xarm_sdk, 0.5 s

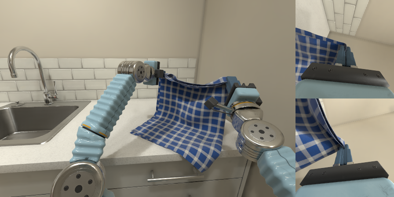R 303 504 1131, 28 85 46, -14 -44 89, 3. L 101 698 1137, 60 79 -12, 7 9 99, 6. Camera -21 96 1201, 9 95 -29, 100 -9 0
right.set_servo_cartesian([303.4, 503.7, 1130.9, 62.9, -0.4, 161.9])
right.set_gripper_position(25)
left.set_servo_cartesian([100.5, 698.3, 1137.1, 96.6, 0.3, 142.7])
left.set_gripper_position(57)

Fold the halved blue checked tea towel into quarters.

right.set_servo_cartesian([308.4, 508.8, 1114.8, 64.9, -0.1, 161.7])
right.set_gripper_position(20)
left.set_servo_cartesian([102.5, 701.4, 1118.0, 99.8, 0.2, 142.1])
left.set_gripper_position(25)
